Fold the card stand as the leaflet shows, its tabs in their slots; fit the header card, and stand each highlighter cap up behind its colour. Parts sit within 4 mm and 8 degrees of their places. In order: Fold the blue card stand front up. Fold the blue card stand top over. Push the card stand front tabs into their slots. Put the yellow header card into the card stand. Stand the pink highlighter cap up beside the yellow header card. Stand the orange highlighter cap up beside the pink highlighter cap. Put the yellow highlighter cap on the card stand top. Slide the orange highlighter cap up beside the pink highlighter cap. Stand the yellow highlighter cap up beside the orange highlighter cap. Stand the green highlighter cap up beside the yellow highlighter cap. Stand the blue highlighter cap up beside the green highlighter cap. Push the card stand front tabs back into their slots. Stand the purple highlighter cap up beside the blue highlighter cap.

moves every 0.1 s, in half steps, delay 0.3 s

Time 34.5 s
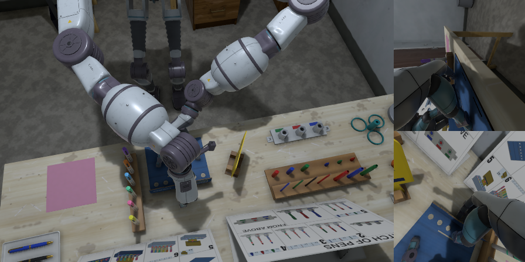C565 R486738308479590539518543411040t521527653i530587654m506588654e409670391 L481745333516556419598500519086t521515651i522371653m508445593e583649423

R501504496500500500500 Li505499500
hold
hold
R499514504504500501500t500496500i500504500m500504500
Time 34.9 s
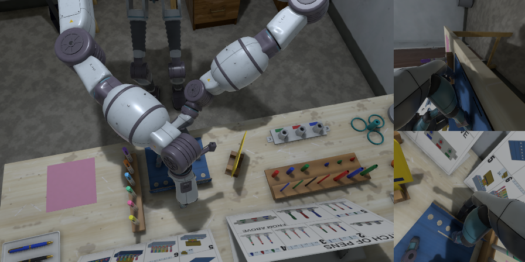C565 R485738308478590538518542411041t521527653i530588654m506588654e411670391 L481745333516556419598500519086t521514652i522370653m508445593e583649423

R497520512508500502500
R497520518
R497512518
R495512519
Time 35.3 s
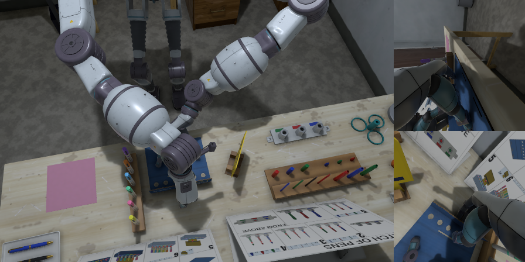C565 R485739309478589539517543412044t521526653i530590654m506590654e411670391 L481745333516556419598500519085t521514652i522371653m508445593e583649423

R495512517i500503500e474502497
Ri500501500 Li505498500
R498514506i500500501
hold
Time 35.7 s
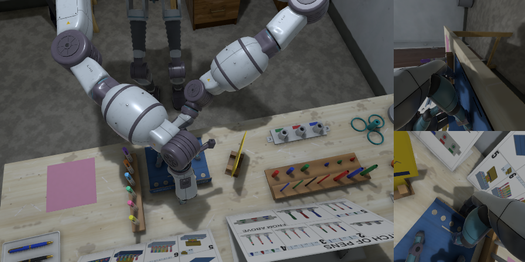C565 R485740313478589540517544412049t521524653i530593654m506592654e408672391 L481745333516556419598500519085t521514652i522371653m508445593e583649423

Ri501498501
hold
Rm500498500 Lt517492502i505500501
R499514504
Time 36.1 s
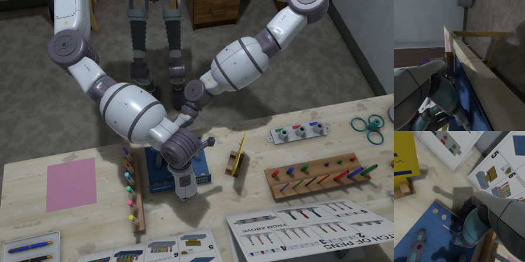C565 R485739313478589539517543412050t521523653i529594655m506593654e405671390 L481745333516556419598500519085t521513652i522369652m508445593e583649423

R498510508i500497500 Lt516493502i505501501
R497504510
R497498510i500496500
R498492508m501495499 Li506502501
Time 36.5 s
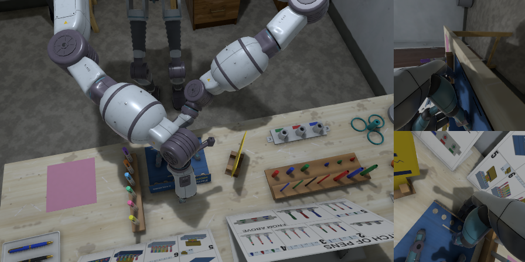C565 R484739314478589539517543412050t521523653i530594655m506593655e405671390 L481745333516556419598500519085t521513652i521369652m508445593e583649423

R498486508502500501500i500493500m501493499
R497486510500500500500
R496488513498500499500i500492499m500492499 Lt517492502
R495492517496500499500i500491498m500492498 Li506503502
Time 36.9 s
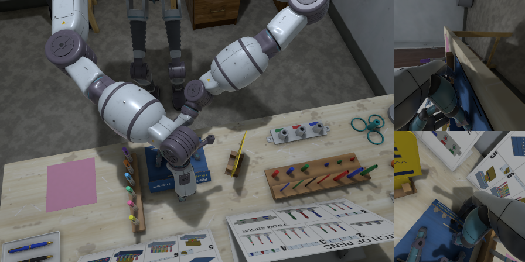C565 R484737315478589540517544412053t521523653i530596655m506596655e404671390 L481745333516556419598500519086t521514652i521369652m508445593e583649423

R496494520496500499500i500489498m500492498
R497498518498500499500i499488498m500492498
Ri499485497 Li506503502
Ri499484497m500498500 Lt517492502i506504502
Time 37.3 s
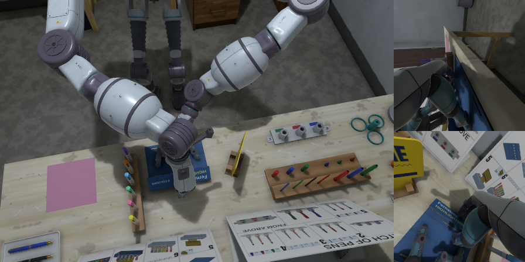C565 R484734317478591535518539410052t521523653i530598655m506593654e399670389 L481745333516556419598500519086t521514652i521369652m508445593e583649423

R499510504i500483497
Ri500482498m500501501
Ri500482497m500503501
Ri500481497m500504501 Lt518492503
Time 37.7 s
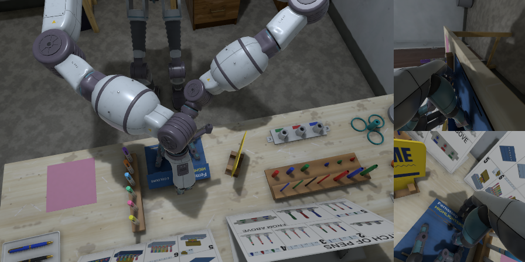C565 R483733318479592534518537409049t521523653i530598655m506587653e396669389 L480745333516556419598500519086t521514652i522370653m508445593e583649423

R498510506i500480497m500505502
R497506510500500500500i500479497m500505502
R498502516494498498500i500478496 Lt517491502
R495500524488498497500i500478496m500504501
R496500528487498496500i499478496
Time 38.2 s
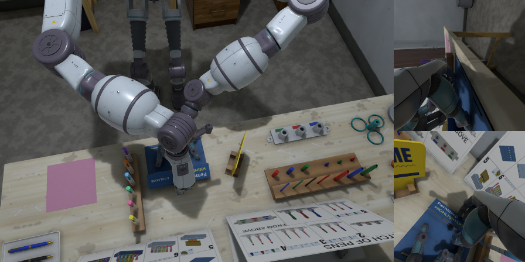C565 R483733318479592534518537409050t521523653i530597655m506589653e396669389 L480745333516556419598500519086t522515652i522371653m508445593e583649423

R496502530486500498500m500503501e456500502
R496506528488500499500m500501500e462498502 Lt518490502i505502501
R495510526492500500500i500487497m500499499
R495510519496498499500i501492498
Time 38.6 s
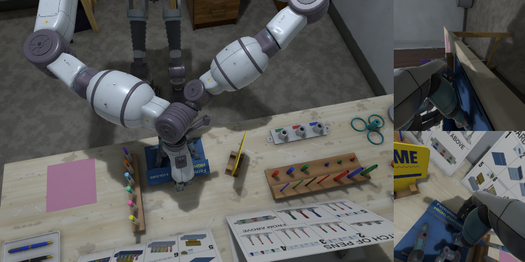C565 R483730320481595524519527406049t521523653i530591654m506593655e388670389 L480745333516556419598500519086t522515651i522371653m508445593e583649423

R497496510504498501500t500503501i501494499 Lt519490502
R501480496510500503500t500504500i501497499 Lt519491502i505501501
R507480469515500504500t500505500i500498500 Lt519492502
R512494443522498504500i500502500 Lt518493502
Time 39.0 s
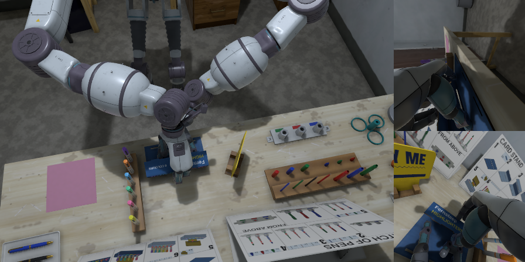C565 R482728324483598514519517403047t521520653i529582653m506593654e381669390 L480745333516556419598500519086t522515651i522371653m508445593e583649423

R514512437522500504500t500501500i500505501 Lt517493502
R512516443518500503500t500499500i500508501 Lt516494501i505501501
R508512465510500503500i500509501 Lt516494501
Lt513494501
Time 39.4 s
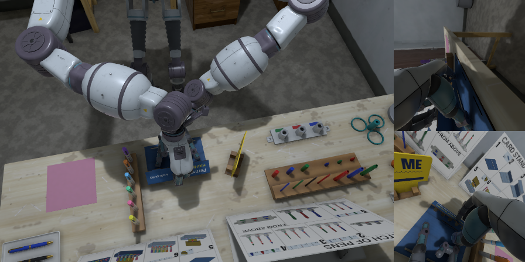C565 R483725320481596522519526405042t521525653i530581653m506593654e387667389 L480745333516556419598500518086t522514652i522371653m508445593e583649423

Lt512494501
Ri500501501 Lt508494501
Lt510494501
Lt503494501
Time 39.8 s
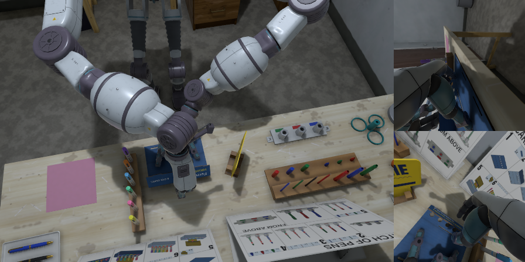C565 R484726314480593531518535408048t521524653i530591654m506593654e398666389 L480745333516556419598500519086t521514651i522370653m508445593e583649423

Lt503494501
R501506496e500494500 Lt507495502
hold
Li506503502
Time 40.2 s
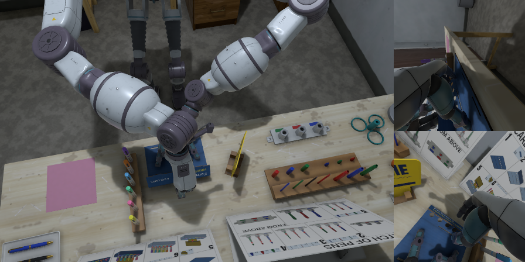C565 R484726314480593530518534408048t521524653i530592655m506593654e397666389 L481745333515556419598501519085t519514650i521370652m508445593e583650423

hold
Lt508496501
hold
R501508496502496501500t500497500i500503500m500502500
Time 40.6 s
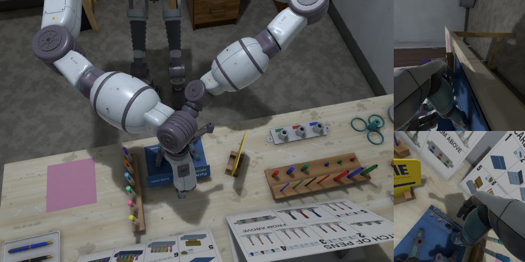C565 R484727314480593530518534408048t521524653i530592655m506593654e397665389 L480745333515557419598502519085t517513651i521370652m508445593e584650424

R499514498504488501500t500494500i500506500m500506500
R499520498506478502500t500491500i500509500m500509500 Li506504502
R496522499508472502500t500491500i500508500m500508500
R496526499508472502500
R498532501508476502500t500497500
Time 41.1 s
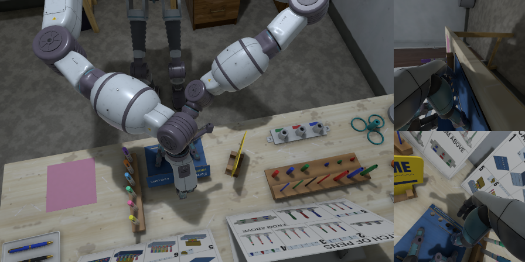C565 R484728314478593530523535409056t521520653i530596655m506597654e398666389 L480745333515557419598502519085t517513650i521370652m508445593e584651424

R498538501508482502500
R498538499506490502500 Li507504502
R498530499
R501518498
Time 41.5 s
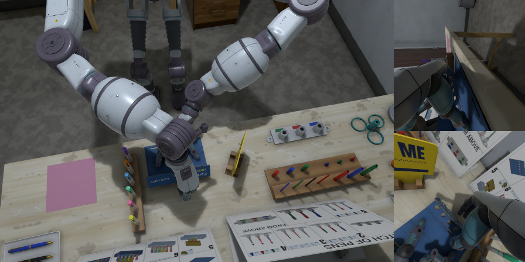C565 R484733314471591530538540417070t521513653i530602655m506603654e399668389 L480745333515557419598502519085t517514650i521370653m508445593e584651424

hold
hold
hold
hold
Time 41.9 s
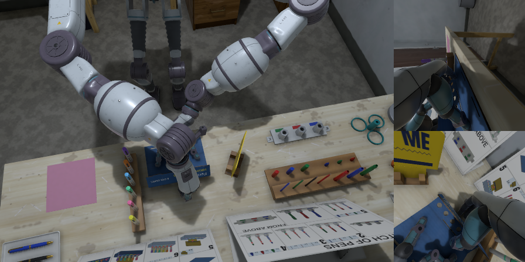C565 R483737315469590531540542419070t521512653i530603655m506603654e400671390 L480745333514557419598502519085t517514650i521370652m508445593e584651424

Li507505503
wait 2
R495504509
R494506521e471498498
R492506529
R494502529
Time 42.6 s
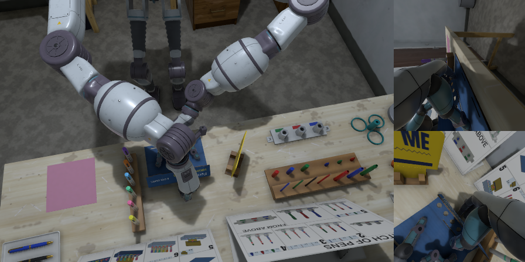C565 R483737315469590531540542419070t521512653i530603655m506603654e400671390 L480745333514557419598502519085t518514650i522371653m508445593e584651424

R494500527
R494498527
R495494526
R494490527500500500500 Li507503502m500500501
